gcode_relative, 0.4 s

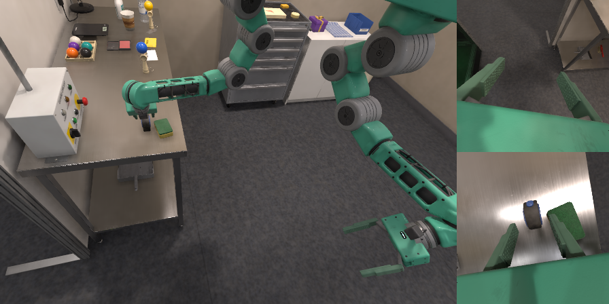R 251 -491 91, -32 -38 -87, -78 62 1, 60. L 337 419 234, 52 -60 -60, -81 -57 -13, 104. Base. Camera 736 189 831, -58 -29 -76, -57 81 12

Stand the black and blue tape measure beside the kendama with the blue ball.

T1 G91 G1 X-9.7 Y-11.9 Z-25.7 A0.0 B0.1 C0.2 S59.8
